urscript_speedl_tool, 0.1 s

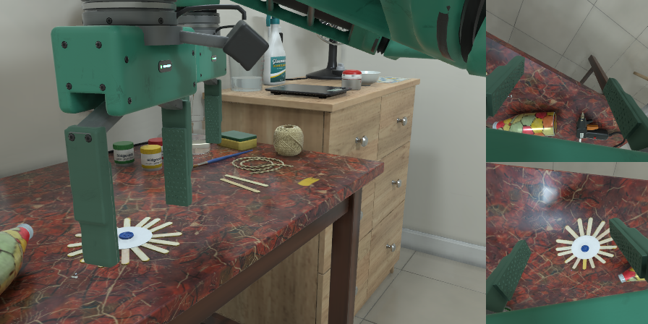R -61 144 604, 0 100 0, -28 0 -96, 104. L -77 135 329, 0 100 0, -32 0 -95, 104. Camera 289, 0 27 96, 100 1 0

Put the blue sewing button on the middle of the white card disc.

halt
